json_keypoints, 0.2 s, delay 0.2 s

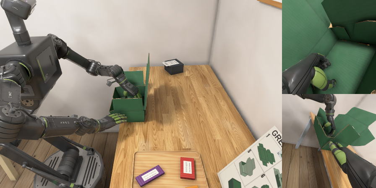R 421 -185 821, 16 21 -96, 58 77 27, 30, tips 55 104 74, 26 143 97, 4 153 102, -18 145 97, -40 122 85. L 516 66 818, 0 0 -100, -91 42 0, 46, tips 15 -16 124, 21 -78 125, 4 -78 125, -12 -79 122, -27 -81 109. Base. Camera 631 -943 1543, -5 84 -55, 100 3 -5
{"right": {"points": [401.8, -211.2, 936.2, 406.7, -204.5, 813.9, 435.5, -166.4, 827.2], "thumb": [55.4, 103.7, 74.3], "index": [26.4, 143.2, 96.6], "middle": [4.2, 153.3, 102.4], "ring": [-17.7, 144.9, 97.3], "little": [-40.1, 122.5, 85.4]}, "left": {"points": [515.9, 65.9, 937.6, 486.2, 80.1, 817.5, 546.4, 52.1, 817.6], "thumb": [15.1, -16.3, 124.5], "index": [21.0, -77.6, 124.7], "middle": [4.0, -78.0, 124.8], "ring": [-12.0, -79.0, 121.9], "little": [-27.3, -80.6, 109.0]}, "base": [0.0, 0.0, 0.000]}

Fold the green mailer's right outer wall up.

{"right": {"points": [408.0, -204.1, 940.9, 410.8, -200.2, 818.4, 438.9, -160.1, 830.8], "thumb": [55.4, 103.6, 74.3], "index": [27.3, 145.3, 94.0], "middle": [4.2, 153.1, 102.1], "ring": [-18.0, 144.4, 97.5], "little": [-40.2, 122.6, 85.3]}, "left": {"points": [513.5, 66.5, 931.4, 480.4, 82.2, 811.3, 547.0, 51.3, 811.4], "thumb": [16.7, -9.9, 124.8], "index": [21.0, -77.7, 125.7], "middle": [4.1, -78.1, 124.8], "ring": [-12.1, -78.8, 121.8], "little": [-27.2, -80.5, 109.1]}, "base": [0.1, 0.2, 0.000]}
